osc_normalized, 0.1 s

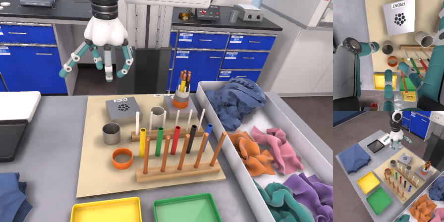R 441 -171 235, 0 0 -100, 80 60 0, 52, tips 0 -42 147, 112 -36 129, 18 24 147, -18 24 147, -112 -36 129. Camera 995 -156 548, -74 23 -63, 21 97 11

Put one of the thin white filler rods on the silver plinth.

[0.036, 0.072, -0.019, -0.003, 0.004, -0.103, 0.57, 0.000, 0.022, 0.001, 0.000, 0.000, 0.000, 0.000, 0.000, 0.000, 0.000, 0.000, 0.000, 0.000, 0.000, 0.000]
